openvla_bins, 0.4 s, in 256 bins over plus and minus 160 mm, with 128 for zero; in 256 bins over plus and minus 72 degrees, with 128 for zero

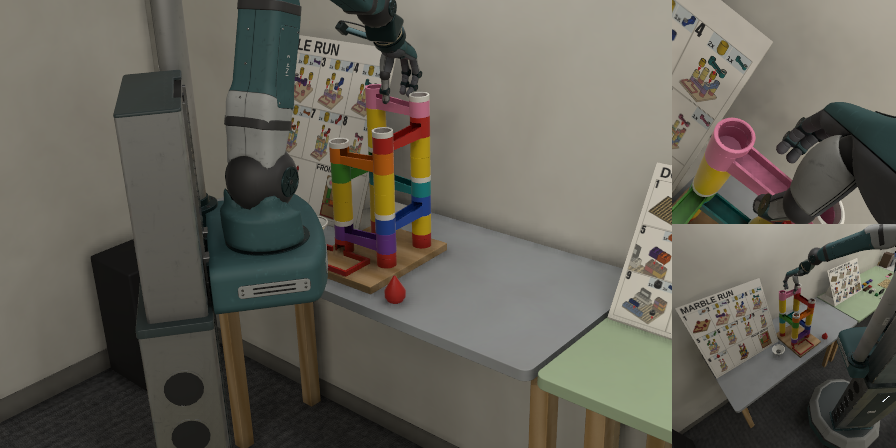R 126 -274 1871, -5 87 49, 65 -35 68, 50, tips 15 14 124, 21 79 125, 4 79 125. Base. Camera 855, -6 -92 -40

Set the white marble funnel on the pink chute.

102 95 126 125 119 119 133 128 128 128 128 128 128 128 128 128 128 128 128
